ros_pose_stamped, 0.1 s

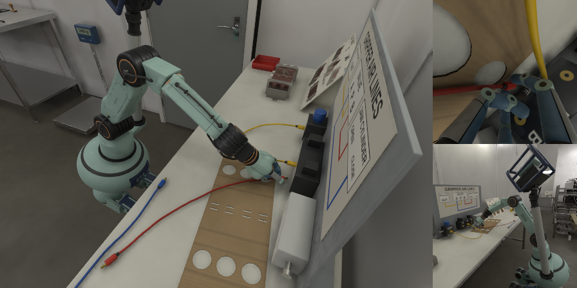R 675 -4 9, 59 31 -75, 66 35 67, 31, tips 0 28 102, 18 11 146, -18 11 147. Base. Camera 678 -542 618, -29 68 -67, 92 40 1
pose: {position: {x: 0.6751, y: -0.0041, z: 0.0092}, orientation: {x: 0.480, y: 0.802, z: 0.306, w: 0.183}}
gripper: {position: 0.0311}
thumb: {thumb_x: 0.0000, thumb_y: 0.0282, thumb_z: 0.1023}
index: {index_x: 0.0183, index_y: 0.0107, index_z: 0.1461}
middle: {middle_x: -0.0183, middle_y: 0.0109, middle_z: 0.1466}
base: {forward: 0.0000, left: 0.0000, turn_left: 0.000}

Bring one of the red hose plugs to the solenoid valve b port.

pose: {position: {x: 0.6753, y: -0.0040, z: 0.0092}, orientation: {x: 0.481, y: 0.802, z: 0.305, w: 0.183}}
gripper: {position: 0.0206}
thumb: {thumb_x: 0.0000, thumb_y: 0.0282, thumb_z: 0.1018}
index: {index_x: 0.0063, index_y: 0.0037, index_z: 0.1431}
middle: {middle_x: -0.0063, middle_y: 0.0039, middle_z: 0.1436}
